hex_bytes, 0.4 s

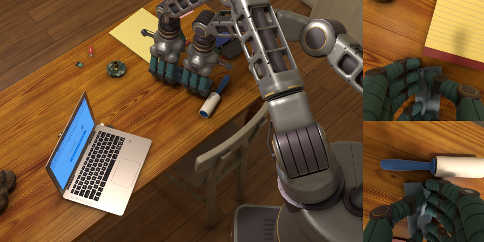R 111 1653 1244, 0 100 1, -45 1 -89, 0, tips 0 -10 225, 37 17 232, 0 17 232, -37 16 231. L -17 1652 1307, 0 100 1, 46 -1 89, 11, tips 0 17 227, 37 -21 233, 0 -22 232, -37 -22 232. Camera 1679, 2 84 54, 100 -2 0

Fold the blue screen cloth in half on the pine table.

800801800800800800F8D80079D84A80081A81F80082F81480081A81F8007FF800800800800ED180085C8358007FD8108007FE80F8007FB80E
